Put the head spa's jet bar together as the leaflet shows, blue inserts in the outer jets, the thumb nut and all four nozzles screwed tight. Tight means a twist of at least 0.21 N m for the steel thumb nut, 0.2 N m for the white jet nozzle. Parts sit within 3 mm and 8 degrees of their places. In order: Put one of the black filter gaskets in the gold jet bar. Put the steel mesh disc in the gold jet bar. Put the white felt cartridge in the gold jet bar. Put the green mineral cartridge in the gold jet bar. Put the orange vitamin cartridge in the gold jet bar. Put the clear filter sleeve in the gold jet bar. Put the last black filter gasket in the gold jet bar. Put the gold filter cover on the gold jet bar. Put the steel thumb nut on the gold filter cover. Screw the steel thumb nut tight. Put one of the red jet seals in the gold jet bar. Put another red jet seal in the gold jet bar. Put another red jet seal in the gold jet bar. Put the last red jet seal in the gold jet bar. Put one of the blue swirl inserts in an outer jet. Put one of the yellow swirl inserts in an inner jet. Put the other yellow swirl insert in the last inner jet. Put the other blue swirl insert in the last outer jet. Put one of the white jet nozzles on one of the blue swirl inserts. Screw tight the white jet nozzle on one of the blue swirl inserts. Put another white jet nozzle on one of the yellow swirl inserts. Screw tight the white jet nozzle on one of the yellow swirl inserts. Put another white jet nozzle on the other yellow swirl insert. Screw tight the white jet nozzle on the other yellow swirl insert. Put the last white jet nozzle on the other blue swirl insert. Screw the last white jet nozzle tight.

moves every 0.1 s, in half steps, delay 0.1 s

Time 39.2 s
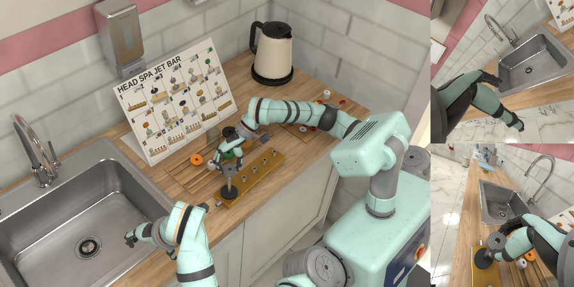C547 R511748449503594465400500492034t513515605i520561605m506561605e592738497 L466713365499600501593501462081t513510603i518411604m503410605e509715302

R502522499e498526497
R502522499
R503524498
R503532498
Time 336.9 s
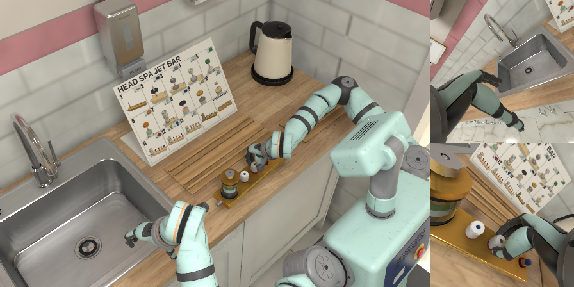C547 R533768470500600499437501577024t510521605i520557605m504557605e602714501 L466713365499600500593501462081t513510603i518411604m503410605e509715302

R504496500501390502500
R503496501501390502500t502497500m501504500
R502498503499392503500
R502498503498390501500
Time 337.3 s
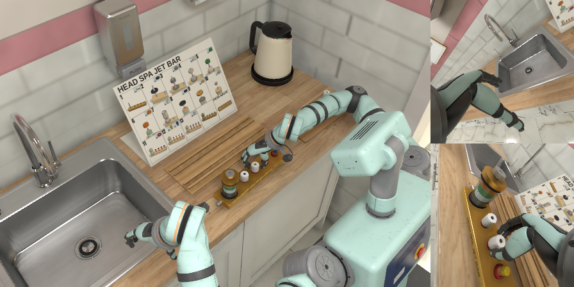C547 R533768470501600500400501495033t512517605i520562605m505562605e618734511 L466713365499600501593501462081t513510603i518411604m503410605e509715302

R502496503498390501500e495550496
R501496502498392501500
R502498499498392501500
R503498496498390501500
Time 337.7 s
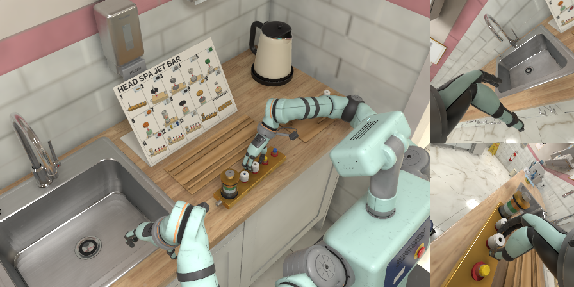C547 R533768471501600500428501430033t512517605i520562605m505562605e616741510 L466713365499600500593501462081t513510603i518411604m503410605e509715302

R503498498500392500500
R503498498500398500500t500504500i500498500m500497500
R502498499500436500500t500507500i500496500m500495500
R502498499i500496500m500495500
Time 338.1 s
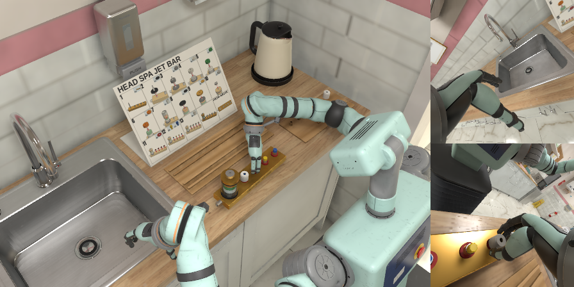C547 R533768471500600499500499400028t513519605i520560605m505560605e600740502 L466713365499600500593501462081t513510603i518411604m503410605e509715302

R504498500502496499500t500505500i500496500m500494500
Rt500500499i500496500
Rt501502499i500499500m500498499
Rt501508498i500498499m500496498
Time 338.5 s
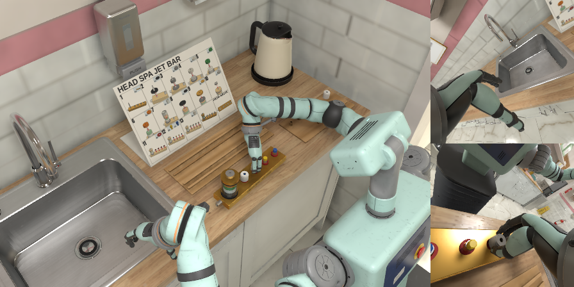C547 R533768471501600500502500400022t512522604i520557605m505556606e600740502 L466713365499600500593501462081t513510603i518411604m503410605e509715302

R503498501500508500500t502514496i499496498m500494497
R503496501500548500500t501515496i499494498m500493497
R504496500500588500500t501510498i499497500m500495499
R504496500500604500500e569518532
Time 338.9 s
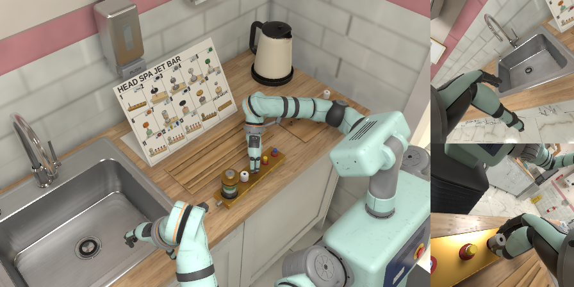C547 R533769471501600500476501403020t513524604i520556605m506556605e603741504 L466713365499600500593501462081t513510603i518411604m503410605e509715302

R503496501501608502500t501511497i500496499m499494498
R502496499499608503500t501513496i500494498m499492497
R502498499499608503500
R502498499498608501500t501514496i499495499e516460507
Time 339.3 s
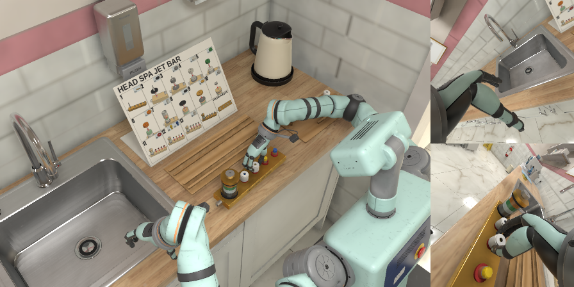C547 R533769471501600500412501452020t513524604i520556605m505556605e617740510 L466713365499600501593501462081t513510603i518411604m503410605e509715302

R499496498498608501500
R499496498500608500500
R500498500500608500500
R500498500501608502500
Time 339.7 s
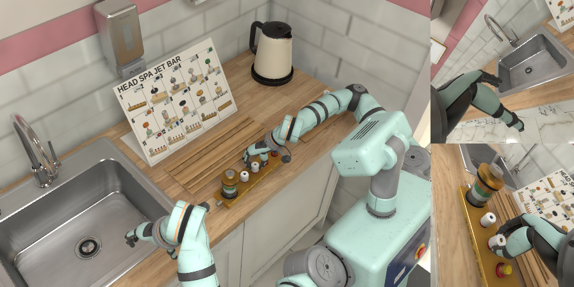C547 R533769470500600498409501541019t512523604i520555605m505555605e612725509 L466713365499600500593501462081t513510603i518411604m503410605e509715302

R499496498503608501500
R500496500502608499500
R498496501502602499500t503511497i499497499m500495498
R500494500502564499500t501504500i500499500m500498500
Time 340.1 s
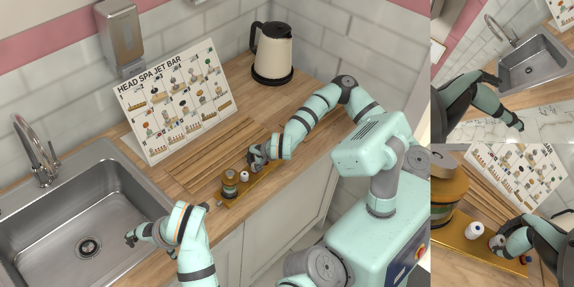C547 R533769470499600499459501591019t511523604i520555605m505555605e601711499 L466713365499600500593501462081t513510603i518411604m503410605e509715302

R503494501502514499500t501500500i500501500m500501500
R503496501501456497500t501499500i500502500m500501500e524540535
R504496500499414498500t501499500i500503500m500502500
R505498502500396500500t501498500i500503500m500502500
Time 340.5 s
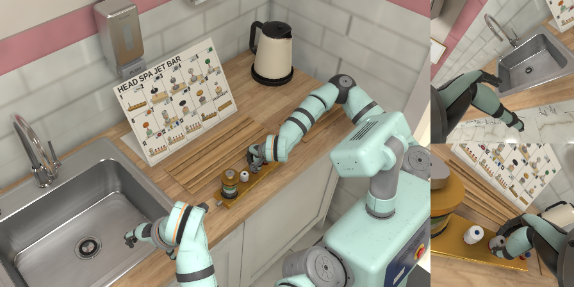C547 R532768470500600499453500588023t511521605i520556605m505557605e598708497 L466713365499600501593501462081t513510603i518411604m503410605e509715302

R505500502500392500500t500496500i500505501m500505500
R504498500500390500500t501496500
R504498500500390500500
R504498500498390501500t501499500
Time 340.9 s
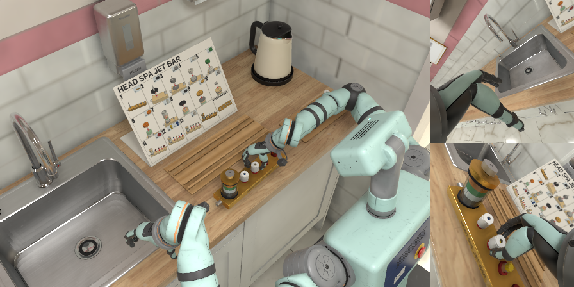C547 R533768470501600500401501516032t512517605i520561606m505562606e616731510 L466713365499600500593501462081t513510603i518411604m503410605e509715302

R503498501498390501500i500501500e522562506
R503498501498392501500
R503498501498392501500
R503496501498392501500
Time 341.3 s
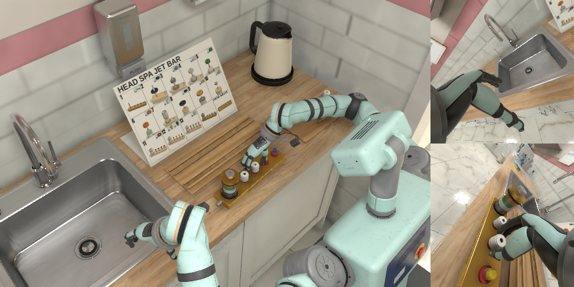C547 R533768470501600501416501446033t512517605i520562606m505562606e618739510 L466713365499600500593501462081t513510603i518411604m503410605e509715302

R502496499497390499500
R503496496497390499500
R503496496497398499500t500504500i500496500m501497500
R502496499500438500500t500506500i500494500m501495500
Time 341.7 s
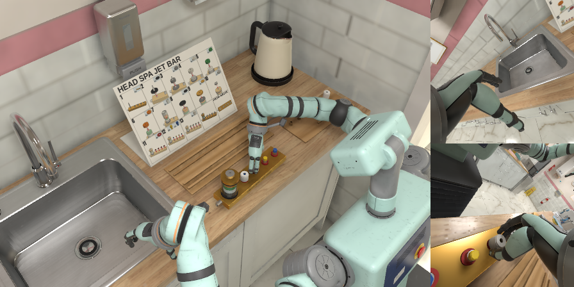C547 R533768470501600500482500402033t512517605i520562606m505562605e606741505 L466713365499600500593501462081t513510603i518411604m503410605e509715302

R503498501502478499500i500494500m500495500
Rt500505500i500495500m500494500
Rt500502499i500498499m500499499
R503498501500500500500t501507498i500496498m500497498
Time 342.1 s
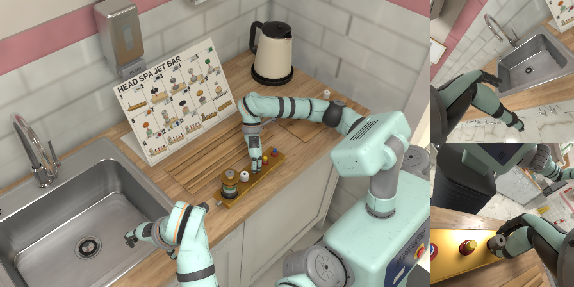C547 R533768471501600500501500400022t512522605i520556606m505556606e600739502 L466713365499600500593501462081t513510603i518411604m503410605e509715302

Rt502513496i499493497m500495497
R504496500500508500500t502514496i499492498m499494498
R504496500500546500500
R504496500500588500500e559524531
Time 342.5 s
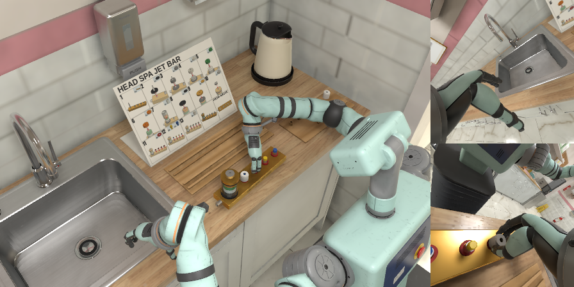C547 R533769471501600500494500400019t512524604i520556605m505556604e600739502 L466713365499600500593501462081t513510603i518411604m503410605e509715302

R504496500501606502500
R504496500501608502500i499492498
R502496499499608503500
R502496499499608503500
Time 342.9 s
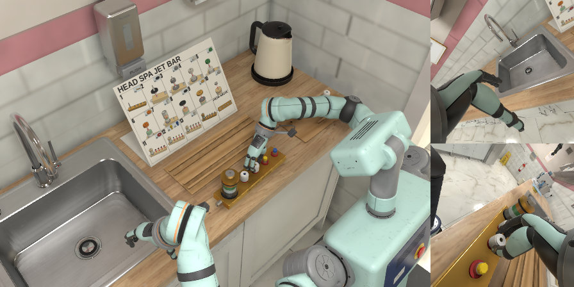C547 R533769471502600501424502434019t512524604i520556605m505555605e614741509 L466713365499600500593501462081t513510603i518411604m503410605e509715302

R502498499498608501500e516462507
R501498497498608501500
R501498497501608502500
R502498499501608502500
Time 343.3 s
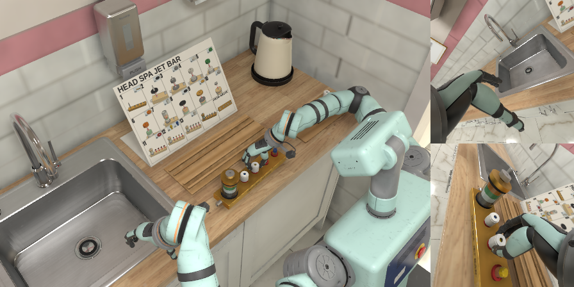C547 R533769470501600499401501512019t511524604i520555605m505555604e618732511 L466713365499600500593501462081t513510603i518411604m503410605e509715302

R500498500500608500500
R499498498502608499500
R500496500502608499500
R500496500502602499500t504510497i499495498m501497499
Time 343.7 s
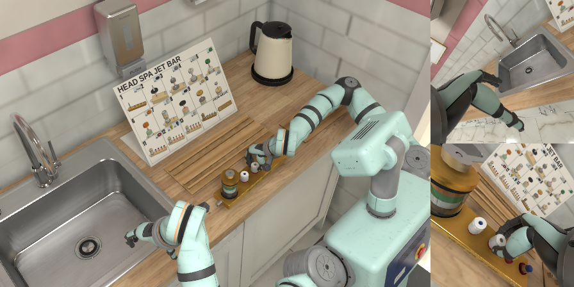C547 R533769470499600498450501587019t510523604i520554605m504554604e601711500 L466713365499600500593501462081t513510603i518411604m503410605e509715302

R501496502503562498500t502504500i500498500m500499500
R501496502503514498500t501500500i500501500m500501500
R500496500500458500500t501499500i500502500
R500498500500414500500t501499500i500503500m500502500e553580566
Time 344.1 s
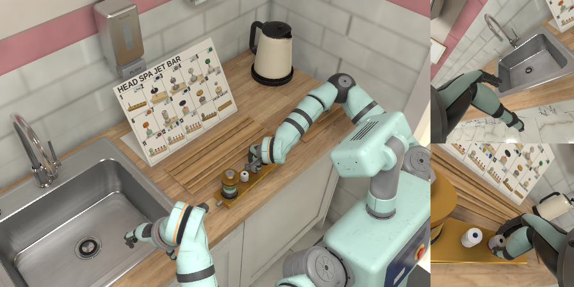C547 R533768470499600500469500595021t510521604i520555605m505556605e596705494 L466713365499600501593501462081t513510603i518411604m503410605e509715302

R503498501500396500500t501498500i500503500m500502500
R504498500500392500500t500496500i500505500m500505500
R504496500500390500500t501496500
R504496500500390500500t501496500i500503500
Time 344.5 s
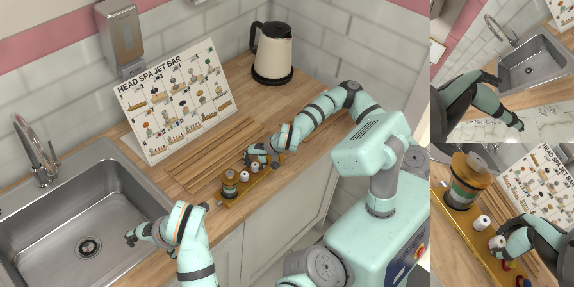C547 R533769470501600499411501546029t511518604i520560605m505559605e609723507 L466713365499600500593501462081t513510603i518411604m503410605e509715302

R504498500498390501500t501499500m501502500
R503498501498390501500t501500500
R503496501499390503500e496552497
R502496499498390501500
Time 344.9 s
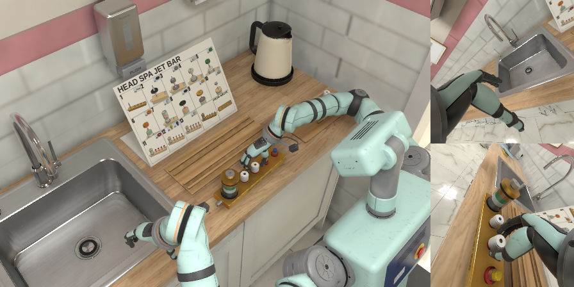C547 R533768470501600500406501465033t512516604i520561605m505562605e619736511 L466713365499600501593501462081t513510603i518411604m503410605e509715302

R502498499497392499500
R502496499498392501500
R503498501498392501500
R504498500499398498500t500503500i500498500m500499501
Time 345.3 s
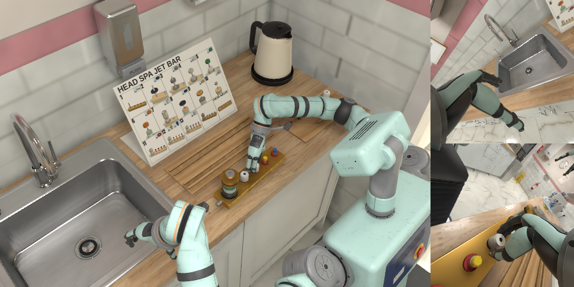C547 R533768471500600500463500407033t513516604i520561605m505562604e610742507 L466713365499600500593501462081t513510603i518411604m503410605e509715302

R503496498500436500500t500505500i500496500m500496500
R502498499500476500500i500496500m500496500
R504498500t500504500i500496500m500495500
Rt500504500i500496500m500496500
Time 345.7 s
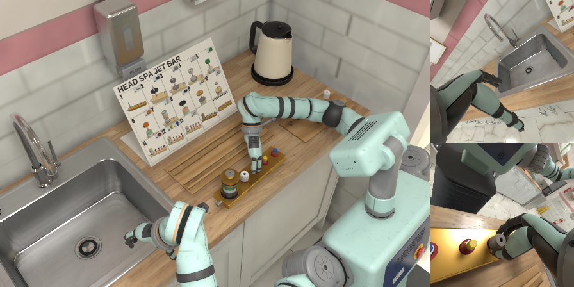C547 R533769471501600500501500400025t513521604i520558605m505558605e600740502 L466713365499600500593501462081t513510603i518411604m503410605e509715302

Ri500496500m500496500
Rt500501500i499499500m500499500
R503498501500508500500t501507498i499497499m500497498
R504498500500546500500t501509498m500496498
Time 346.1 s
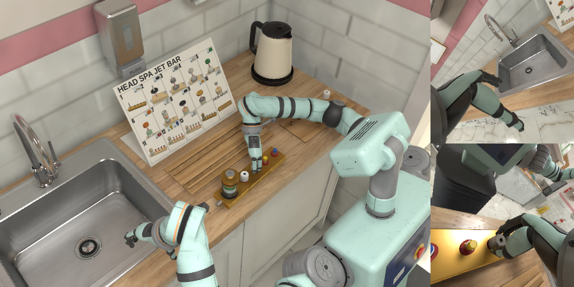C547 R533769471501600500500500400022t513522604i520556605m506557605e600739502 L466713365499600500593501462081t513510603i518411604m503410605e509715302

R503498498500586500500i499496499
R504496500501604502500t501510498i499495499m499494499
R502498499501608502500t501511497i499494499e566502527
R502498499498608501500t501512496i499493498m499492497
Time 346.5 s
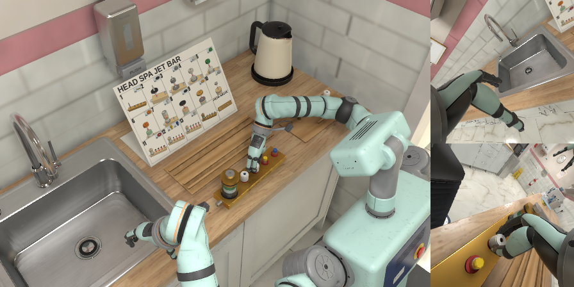C547 R533769471501600501432501427019t513524604i520555605m505556605e614741509 L466713365499600501593501462081t513510603i518411604m503410605e509715302

R502496499498608501500t501513496i499493498
R500498500499608503500
R500498500501610502500t500513496m500493498e490456499
R500496500500608500500t500514496
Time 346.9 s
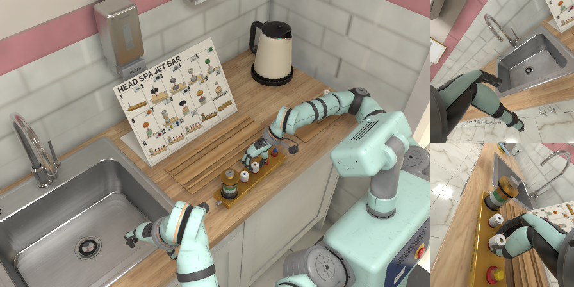C547 R533769470501600500400501491019t513524604i520555605m505555605e619734511 L466713365499600500593501462081t513510603i518411604m503410605e509715302

R501496502498608501500
R501498502501608502500
R501496502501610502500
R501496502500610500500
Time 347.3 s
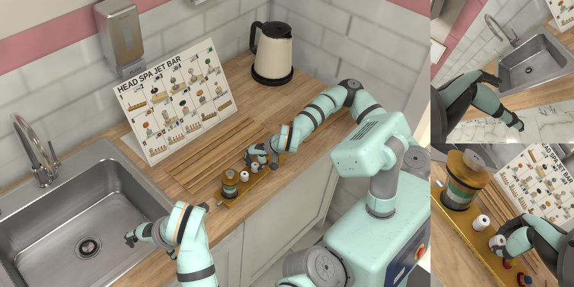C547 R533769470500600499426501567019t513523604i520554605m505555605e609721506 L466713365499600500593501462081t513510603i518411604m503410605e509715302

R502496503502602499500t500511497i499496499m500496498
R504496503502562499500t500504499i500499500m500499500
R503496501500514500500t501500500i500501500m500501500
R503496501499458498500t501499500i500502500m500501500
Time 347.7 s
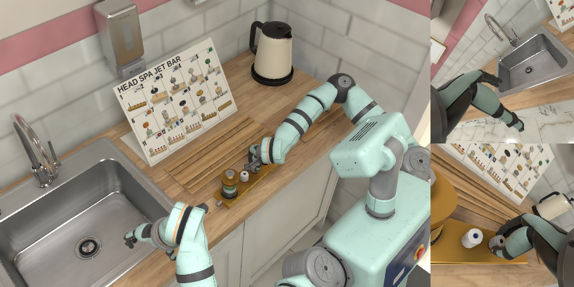C547 R532769470499600500475500597020t511522604i520554605m505556605e596705493 L466713365499600501593501462081t513510603i518411604m503410605e509715302

R504498500499414498500t501499500i500503500m500502500
R504498500498396501500t500499500i500503500m500503500
R504498500498392501500t499496500i500505500m500505500
R504498500500390500500i500505500e571594545
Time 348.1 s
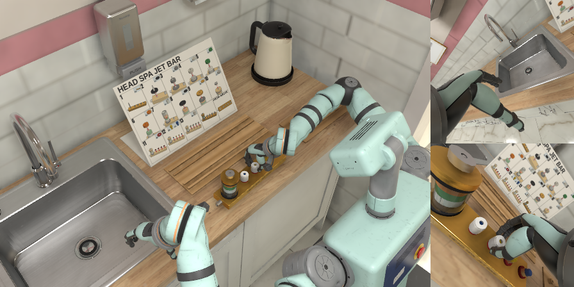C547 R533769470500600499422501563025t513520605i520557605m505558605e605717504 L466713365499600500593501462081t513510603i518411604m503410605e509715302

R503498498498390501500t500497500m500503500
R504498500498390501500
R503498501499390503500
R501498502497392502500
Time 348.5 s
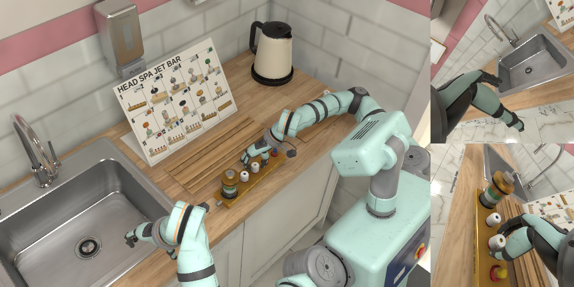C547 R533769470502600501401502485032t513516605i520561605m505562605e618733511 L466713365499600501593501462081t513510603i518411604m503410605e509715302

R501498502496392500500i500501500
R502496499498392501500e452534479
R503496496498392501500
R503498498497390499500
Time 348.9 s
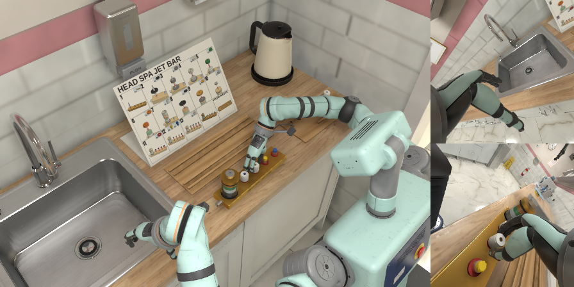C547 R533769471501600501444501417033t513516605i520562605m505562605e613741509 L466713365499600500593501462081t513510603i518411604m503410605e509715302

R502496499497398499500t500503500i500498500m501498500
R501496497498438501500t500505500i500496500m501496500
R503498498500478500500t500505500m500495500
Rt500505500i500496500m500495500
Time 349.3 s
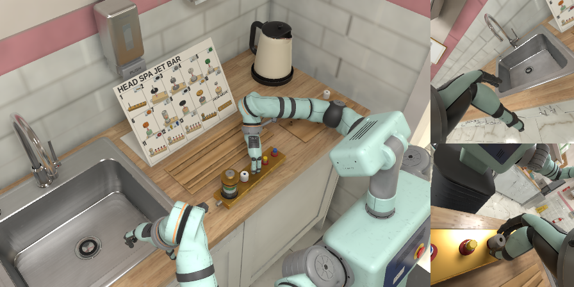C547 R533769471501600500501500400026t513520605i520559605m506558605e600740502 L466713365499600501593501462081t513510603i518411604m503410605e509715302

Rt500504500i500496500m500496500
Rt500504500m500501500
Rt500501500i500500501m500499500
R504498500500508500500t500506499i500499500m500496499
R503498498500546500500t501510497i499496499m500493498
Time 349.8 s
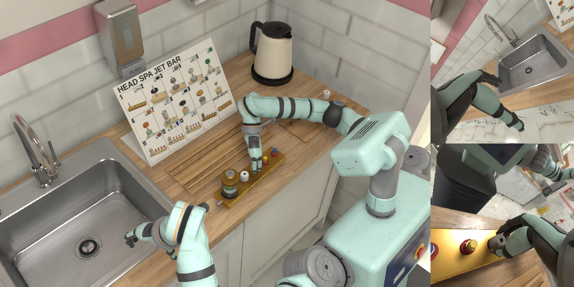C547 R533769471501600500500500400022t513522605i520557606m505557605e600740502 L466713365499600500593501462081t513510603i518411604m503410605e509715302

R503498498500588500500t501508498i499497499m500495499
R504498500501606502500t502509497m500496498
R504498500501608502500t502510497i500497499m500495498
R502498499498608501500t502511497i500495499
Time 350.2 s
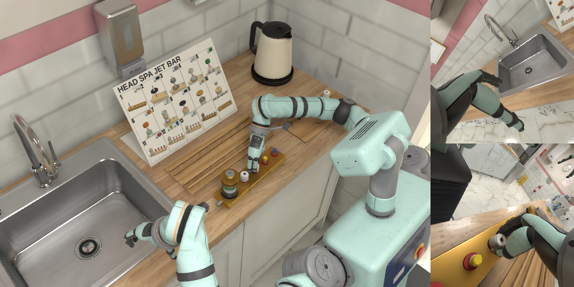C547 R533769471501600501439501420020t512524604i520557605m506556605e614741509 L466713365499600500593501462081t513510603i518411604m503410605e509715302

R501496497498608501500t502512497m499493498e537470516
R501496497499608503500t502513496i499494498
R501498497499608503500
R501496497501608502500t503514496i499495499
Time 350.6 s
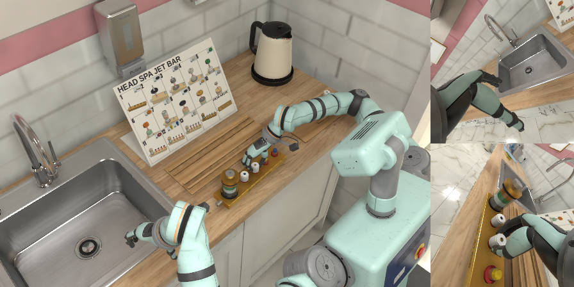C547 R533769471501600499400501491019t512524604i520556605m505555605e618731511 L466713365499600500593501462081t513510603i518411604m503410605e509715302

R499496498500610500500
R497496499501610502500
R497496499503610501500
R497496499502608499500
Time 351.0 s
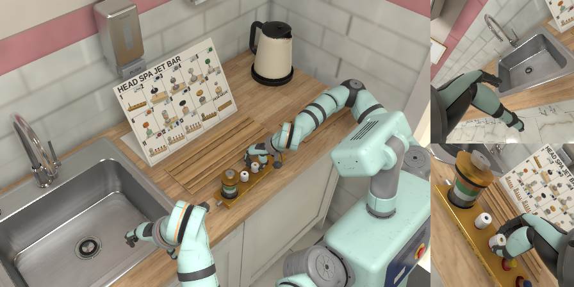C547 R533769470500600498420501559019t512523604i520555605m505554605e609720506 L466713365499600500593502462081t513510603i518411604m503410605e509715302

R498494501503600501500t502511497i500497499m500497498
R498494501503562501500t501504500i500499500m500499500
R500494500503516501500t501500500i500501500m500501500
R501494502500466500500t502499500i500502500m500501500e517532527
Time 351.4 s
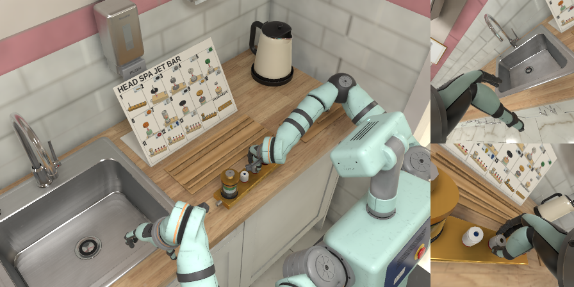C547 R533769470499600499474501597020t510523604i520555605m505555605e596705493 L466713365499600501593501462081t513510603i518411604m503410605e509715302

R501496502500430500500t502498500i500502500m500501500
R503496501501416502500t502498500i500503500m500502500
R504496500501412502500t501496500i500505500m500505500
R504496500500410500500
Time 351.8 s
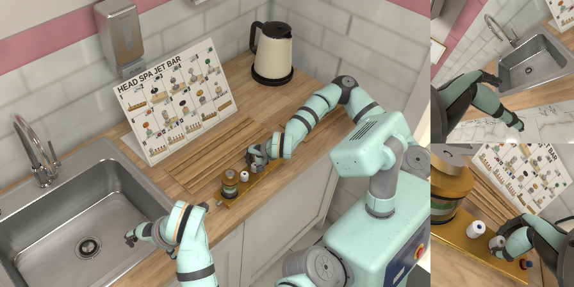C547 R532769470500600499436500577025t512519605i520557605m505557605e603715502 L466713365499600500593501462081t513510603i518411604m503410605e509715302

R503498501500410500500m501504500
R503498501498410501500
R504498500498410501500
R503500498498410501500t501500500
